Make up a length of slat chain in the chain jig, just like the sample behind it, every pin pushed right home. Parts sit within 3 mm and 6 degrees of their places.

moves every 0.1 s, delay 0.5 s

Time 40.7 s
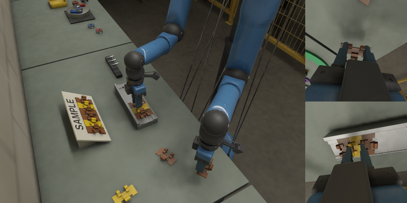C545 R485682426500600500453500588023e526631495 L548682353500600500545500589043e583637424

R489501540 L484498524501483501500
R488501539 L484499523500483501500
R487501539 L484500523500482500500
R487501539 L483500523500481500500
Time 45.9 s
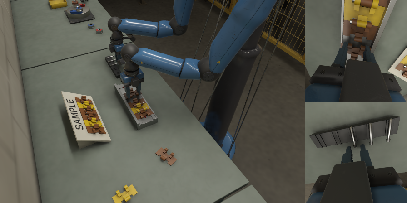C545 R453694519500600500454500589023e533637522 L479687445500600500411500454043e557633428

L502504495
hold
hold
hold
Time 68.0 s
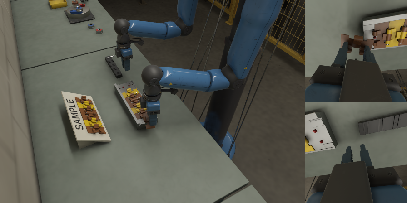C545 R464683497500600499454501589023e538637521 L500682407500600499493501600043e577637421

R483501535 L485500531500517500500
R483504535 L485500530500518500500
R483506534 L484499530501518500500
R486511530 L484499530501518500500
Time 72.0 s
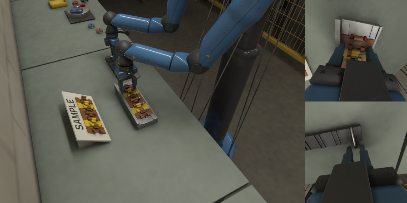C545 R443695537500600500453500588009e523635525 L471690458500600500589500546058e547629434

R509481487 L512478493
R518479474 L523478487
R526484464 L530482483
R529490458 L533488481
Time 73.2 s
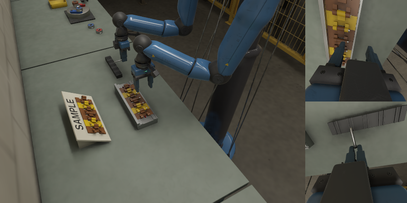C545 R464684508499600501454499589008e542637522 L495678446500600500589500546058e570636425

R529502457 L531505483
R528503458499501500500 L527507485
R524505464 L515505491
R518508472 L505502498
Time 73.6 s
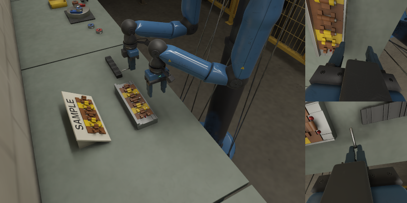C545 R477684489499600501454499589008e547637525 L510678437500600500589500546058e586637421

R510512484499500499500
R502514494
R500509499
R500503500
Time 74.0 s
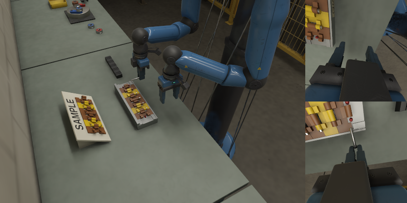C545 R489685471499600500455499589008e546637527 L522680431500600500589500546058e599635419

hold
hold
R497499498
R494499497
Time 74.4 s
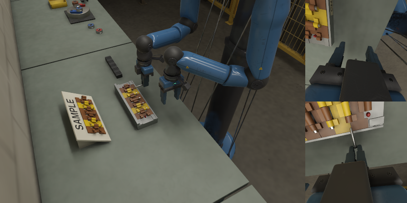C545 R492690467500600500455500589008e546637526 L521681432500600500589500546058e599635419

R493500496
R492500496
R488500494
R484500493
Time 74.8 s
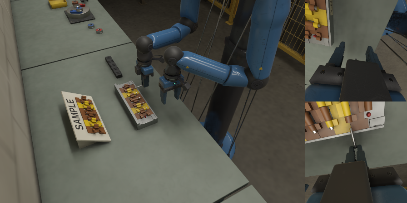C545 R491690467500600500455500589008e545637526 L522681432500600500589500546058e599635419

R483500492
R484499492
R488499494
R493500497
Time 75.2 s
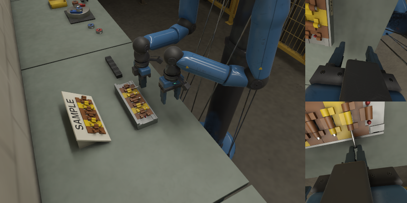C545 R487690465500600500455500589008e542637523 L521681432500600500589500546058e599635419

hold
hold
hold
hold
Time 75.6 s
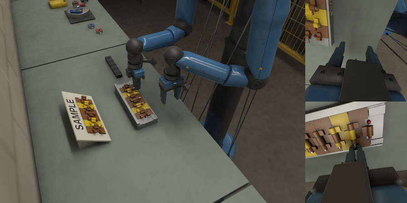C545 R481690461500600500455500589008e537637518 L521681431500600500589500546058e599635419

hold
R501500500501500500515
hold
R500499500
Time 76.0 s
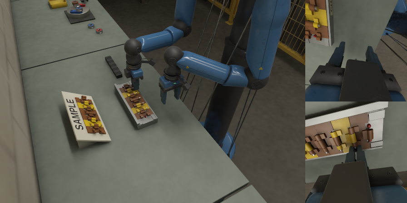C545 R480690461500600500455500589008e537637517 L522681432500600500589500546058e599635419

hold
R500498500
R502492501
R503483502
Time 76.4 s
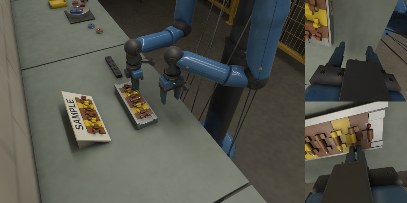C545 R480690461500600501455499589015e537637517 L521681431500600500589500546058e599635419

R505474502
R506467503
R506465503
R505469503
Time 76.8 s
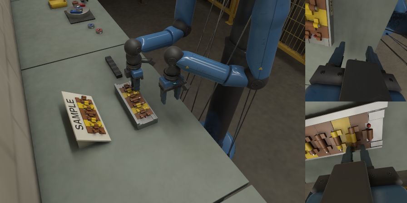C545 R480689461500600501455499589023e537637517 L521681431500600500589500546058e599635419

R503482502
R501494500
hold
hold
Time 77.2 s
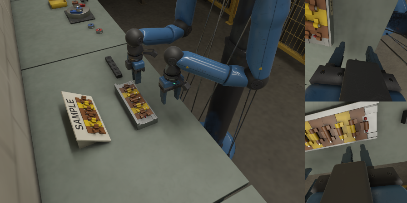C545 R483675463499600500455500589023e537637517 L522681432500600500589500546058e599635419

hold
hold
hold
hold
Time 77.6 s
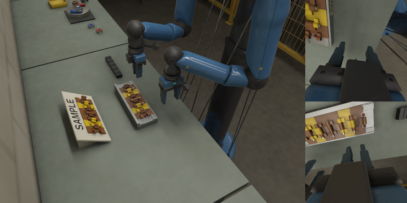C545 R483670463500600500455499589023e537637517 L521681432500600500589500546058e599635419

hold
hold
hold
hold
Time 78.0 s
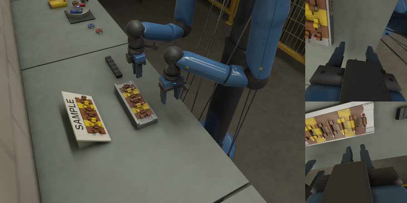C545 R483670463500600501455499589023e537637517 L522681432500600500589500546058e599635419

hold
hold
hold
hold
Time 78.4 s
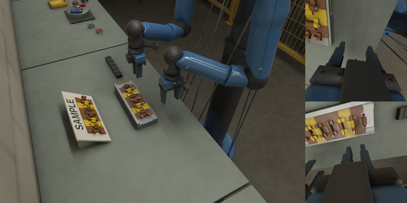C545 R483670463500600501455499589023e537637517 L521681432500600500589500546058e599635419

done
